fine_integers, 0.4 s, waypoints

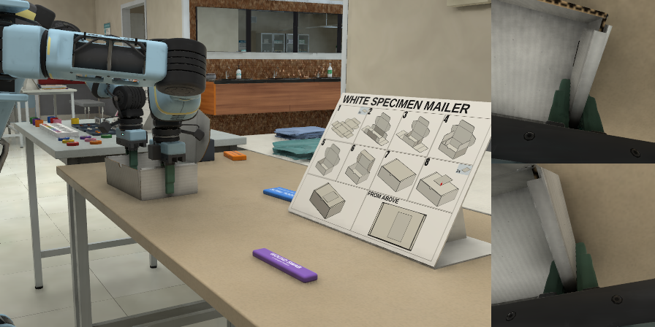R 468 -91 23, 0 0 -100, 0 -100 0, 9. L 470 144 30, 1 0 -100, 1 100 0, 9. Base. Camera -137 -1355 331, 54 82 -17, 83 -55 0
46788,-9083,2324,31402,-68,4,880,46982,14429,3041,91,31357,-21,946,0,0,0

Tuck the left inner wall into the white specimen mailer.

46764,-8997,2372,31530,-91,-44,2879,46929,14267,3008,82,31391,5,3031,-66,2,1
